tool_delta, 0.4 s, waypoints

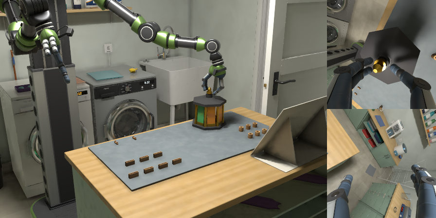R -333 225 1095, 40 59 -70, -6 -74 -67, 126, tips 0 -75 146, 12 74 147, -12 74 147. L 243 515 1808, -27 95 18, 79 33 -52, 38, tips 0 28 145, 12 -27 147, -12 -27 146. Base. Camera 1573, -1 32 95, 100 2 0

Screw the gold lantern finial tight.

R500500500500500500500i500500500m500500500 L500500500500500500489t500494500i500506499m500504500 B500500500
